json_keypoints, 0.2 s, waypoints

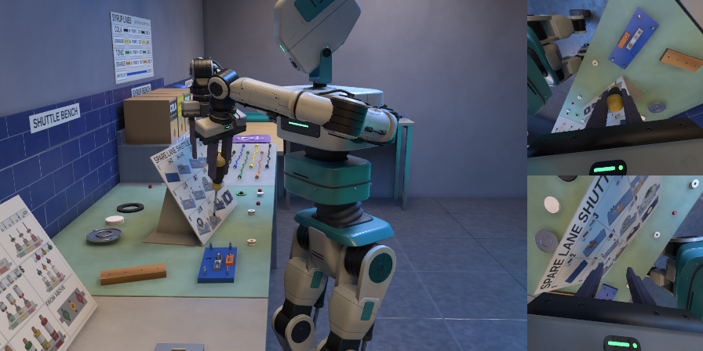R 381 -170 249, 0 1 -100, -97 26 0, 54. L 449 55 248, -11 -39 -91, 98 14 -17, 29. Base. Camera 1031 1238 565, -51 -83 -24, -85 52 -1
{"right": {"points": [380.5, -170.6, 369.0, 416.5, -179.6, 249.0, 344.8, -160.2, 249.0]}, "left": {"points": [461.4, 101.8, 357.9, 472.3, 58.4, 244.0, 424.8, 51.7, 252.4]}, "base": [0.0, 0.0, 0.000]}

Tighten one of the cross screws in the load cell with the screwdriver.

{"right": {"points": [380.3, -170.5, 369.1, 416.4, -179.4, 249.1, 344.6, -160.0, 249.1]}, "left": {"points": [465.6, 105.0, 356.4, 463.4, 67.7, 241.9, 445.9, 59.4, 246.7]}}
